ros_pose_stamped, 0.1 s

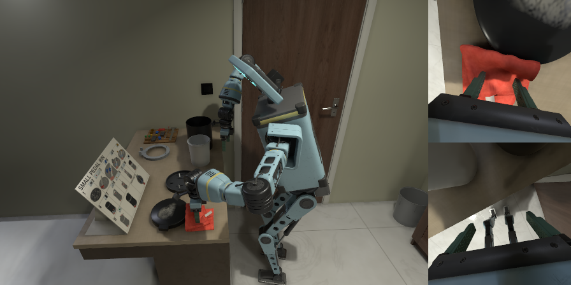R 357 -77 982, 0 0 -100, 0 -100 0, 110. L 379 458 912, 0 0 -100, 25 -97 0, 60. Base. Camera 61 1244 1773, 24 -84 -50, -97 -25 -5
right_pose: {position: {x: 0.3571, y: -0.0773, z: 0.9823}, orientation: {x: -1.000, y: 0.000, z: -0.001, w: 0.001}}
right_gripper: {position: 0.1100}
left_pose: {position: {x: 0.3788, y: 0.4580, z: 0.9115}, orientation: {x: -0.992, y: -0.124, z: -0.001, w: 0.002}}
left_gripper: {position: 0.0598}
base: {forward: 0.0000, left: 0.0000, turn_left: 0.000}

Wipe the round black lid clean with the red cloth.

right_pose: {position: {x: 0.3573, y: -0.0770, z: 0.9823}, orientation: {x: -1.000, y: 0.001, z: -0.001, w: 0.001}}
left_pose: {position: {x: 0.3780, y: 0.4586, z: 0.9095}, orientation: {x: -0.992, y: -0.124, z: -0.001, w: 0.002}}
left_gripper: {position: 0.0558}
base: {forward: 0.0001, left: 0.0000, turn_left: 0.000}
